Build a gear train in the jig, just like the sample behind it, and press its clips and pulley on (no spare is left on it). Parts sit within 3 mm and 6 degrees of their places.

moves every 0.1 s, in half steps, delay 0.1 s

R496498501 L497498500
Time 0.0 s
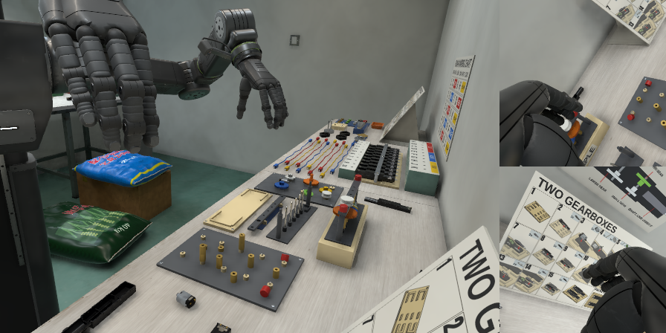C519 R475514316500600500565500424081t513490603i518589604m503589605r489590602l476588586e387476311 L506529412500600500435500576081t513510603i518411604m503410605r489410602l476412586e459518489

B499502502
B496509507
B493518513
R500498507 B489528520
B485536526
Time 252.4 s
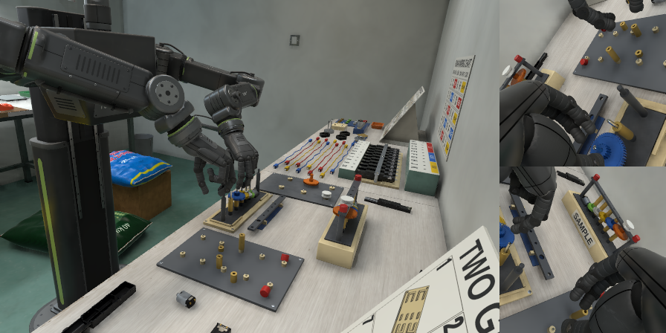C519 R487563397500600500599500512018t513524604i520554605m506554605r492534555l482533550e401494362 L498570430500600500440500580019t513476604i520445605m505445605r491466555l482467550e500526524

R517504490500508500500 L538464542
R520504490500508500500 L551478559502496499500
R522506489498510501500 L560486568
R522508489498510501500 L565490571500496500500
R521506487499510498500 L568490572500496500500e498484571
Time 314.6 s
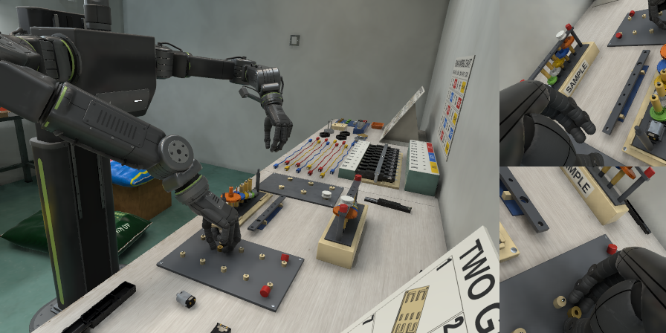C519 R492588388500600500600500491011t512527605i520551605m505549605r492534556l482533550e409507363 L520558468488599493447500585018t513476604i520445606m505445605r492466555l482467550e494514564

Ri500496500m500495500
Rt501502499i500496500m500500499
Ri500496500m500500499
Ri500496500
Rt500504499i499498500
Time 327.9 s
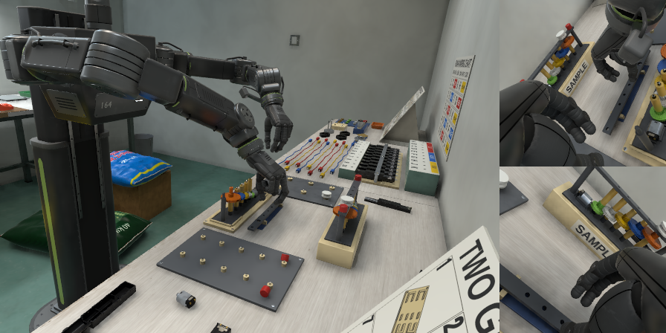C519 R518580429500600500590500457024t513521605i520558605m506558605r492533555l482533550e444506392 L520559468488599493447500585018t513476604i520445606m505445605r492466555l482467550e494514564

R496516501
R496516501
R496514501
R497514500
R497514500
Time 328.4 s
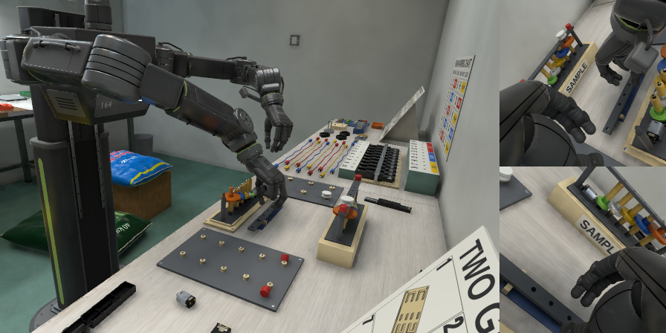C519 R518583429500600500590500457024t513521605i520558605m506558605r492533555l482533550e445508392 L520559468488599493447500585018t513476604i520445606m505445605r492466555l482467550e494514564

R497514500
R498514501
R498514501
R498514501
R497512500
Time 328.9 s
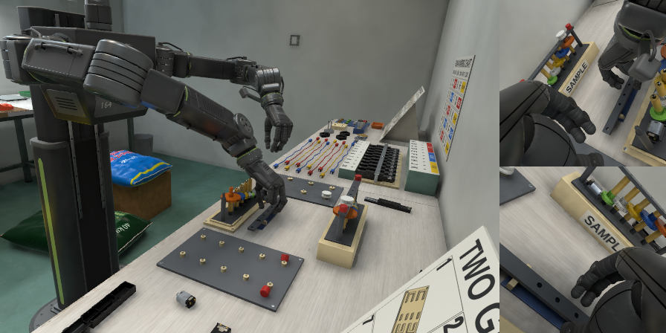C519 R518586430500600500590500457024t513521605i520558605m506558605r492533555l482533550e445510393 L520559468488599493447500585018t513476604i520445606m505445605r492466555l482467550e494514564

R497510500
hold
R499504498
hold
hold
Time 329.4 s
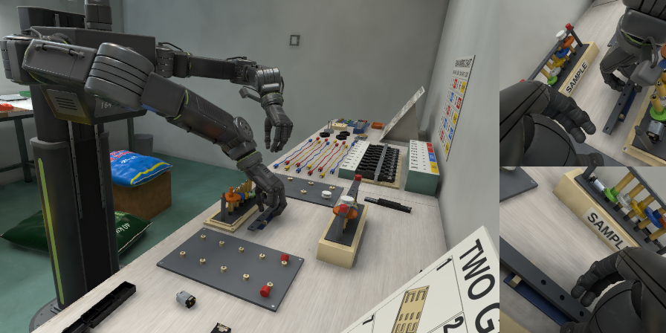C519 R518588430500600500590500457024t513521605i520558605m506558605r492533555l482533550e445511393 L520559468488599493447500585018t513476604i520445606m505445605r492466555l482467550e494514564

R497500500
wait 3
R497498500t500504500i500498500m500497500
Rt500507500i500496500m500495500
hold
Rt500506500i500496500m500495500
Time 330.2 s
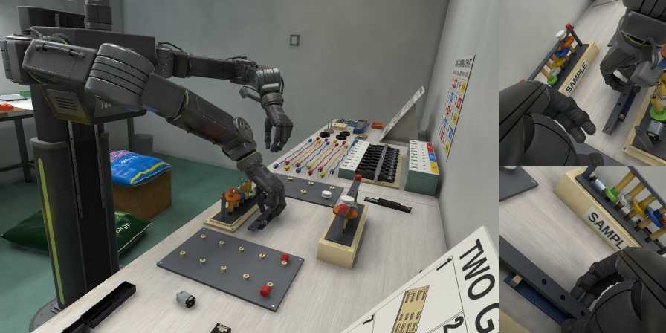C519 R518588430500600500590500457017t513526605i520555605m506555605r492533555l482533550e445511394 L520559468488599493447500585018t513476604i520445606m505445605r492466555l482467550e494514564

Ri500496500m500495500
Rt500500499i500498500m500500499
Rt500506498m499498499l500500499
Rt501511496i499498499m499497498r500500498l501500498
Rt501510497
Rr500500497l501500498
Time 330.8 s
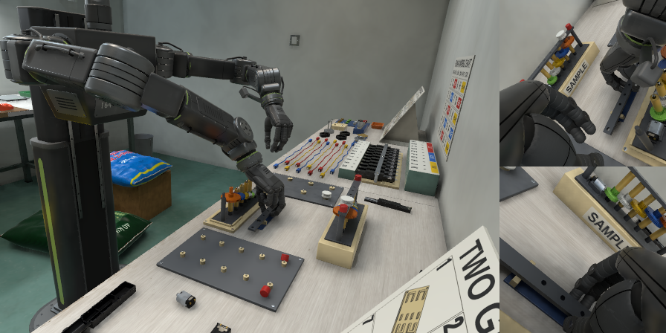C519 R518588430500600500590500457013t513528604i520553605m505553605r492533555l482533549e445511394 L520559468488599493447500585018t513476604i520445606m505445605r492466555l482467550e494514564

Rt501507498m500495498l500500498
Rr500500498l500500498
Rt500507498r500500498l500500498
hold
hold
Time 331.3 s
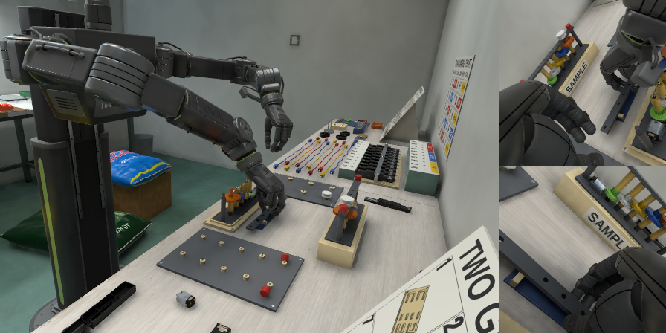C519 R518588430500600500590500457012t513529604i520554605m505553605r492533551l482533546e445511394 L520559468488599493447500585018t513476604i520445606m505445605r492466555l482467550e494514564

R497496500i499496499m500496499r500501498l500501499
hold
R497492500
R497490500
R497488500r500501499l500501499
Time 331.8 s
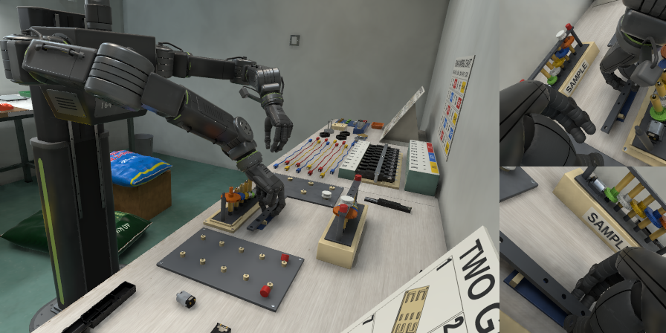C519 R518588430500600500590500457012t513529604i519554605m505553606r492534549l482534545e445511393 L520559468488599493447500585018t513476604i520445606m505445605r492466555l482467550e494514564

R497488500
R497488500
R497488500
hold
R499492498
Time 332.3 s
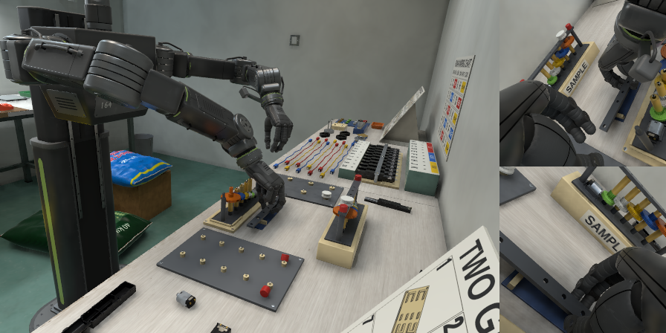C519 R518586430500600500590500457012t513529604i519554605m505553606r492535548l482535544e445510393 L520559468488599493447500585018t513476604i520445606m505445605r492466555l482467550e494514564

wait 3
R497498500
hold
hold
R497496500
R497494500
R497488500
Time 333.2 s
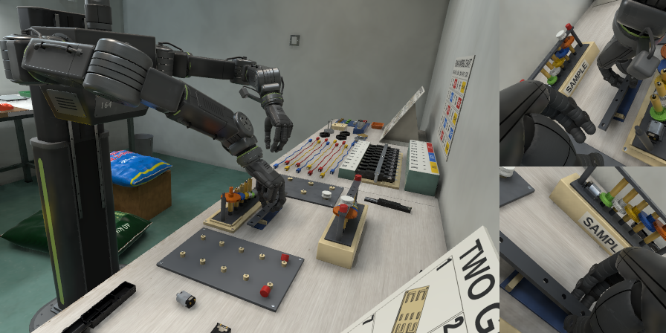C519 R518585430500600500590500457012t513529604i519554605m505553606r492535548l482535544e445509393 L520559468488599493447500585018t513476604i520445606m505445605r492466555l482467550e494514564

R496482498
R494474499t499506499i500496499m500495498r499501500
R494468499500498500500
R496462501
R496456501501498502500t500508497i500498499
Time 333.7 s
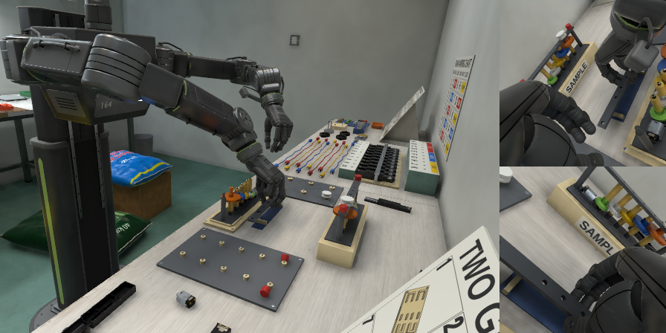C519 R518582430500600500590500457013t512528605i520553605m506553605r491535548l482535544e445507392 L520559468488599493447500585018t513476604i520445606m505445605r492466555l482467550e494514564

R496454501
R496452501
R496450501500498500500
R493452500498498501500t501507498
R488456504
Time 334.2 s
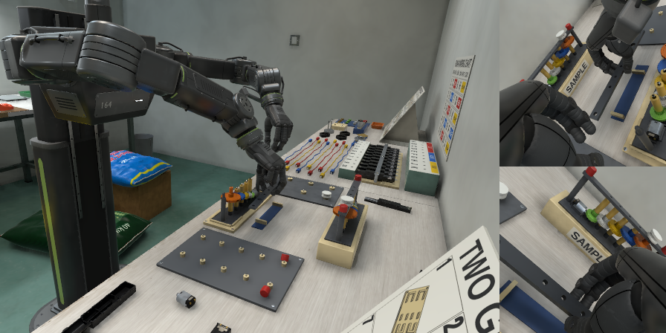C519 R517574430500600500591500458012t512528604i520553605m506553605r491536548l482535544e443502391 L520559468488599493447500585018t513476604i520445606m505445605r492466555l482467550e494514564

R482462506
R475470511
R469478513
R462488516
R456494518
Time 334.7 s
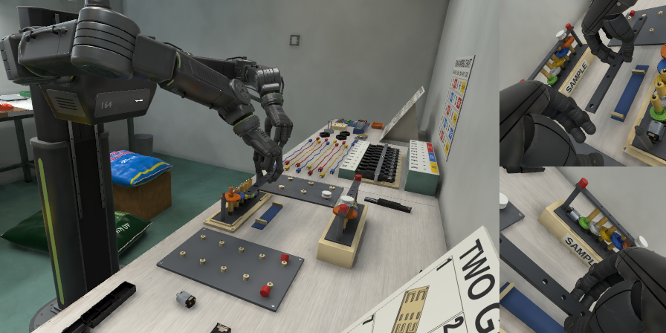C519 R514567431499600499591500459012t512528604i520553605m506553605r491536548l482535544e442498390 L520559468488599493447500585018t513476604i520445606m505445605r492466555l482467550e494514564

R454498519
R454500519
R455500520e495490496
R457500519e498480501
R463504520e500476507
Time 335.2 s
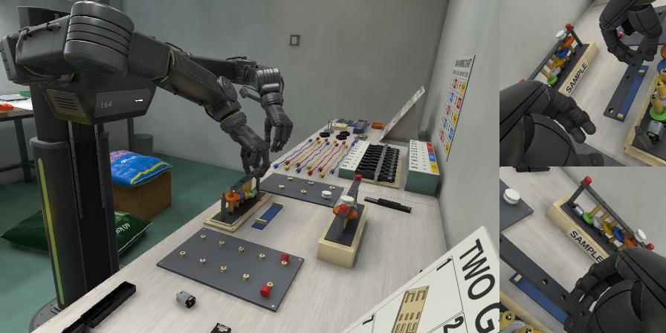C519 R506566435499600499591500459012t512528604i520553605m506553605r491536548l482535544e440496388 L520559468488599493447500585018t513476604i520445606m505445605r492466555l482467550e494514564

R472508516e503478510
R480514510e504490509
R488516504
R492514503
R496510501
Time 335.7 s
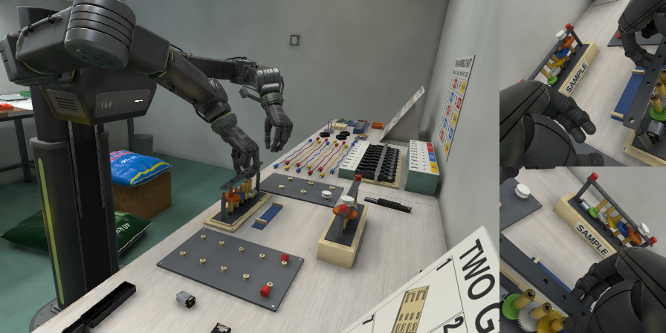C519 R501568437499600499591500459012t512528604i520553605m506553605r491536548l482535544e441493389 L520558468488599493447500585018t513476604i520445606m505445605r492466555l482467550e494514564

R496506501
R497502500
hold
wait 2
R499500498500500503500
R499502498500502503500
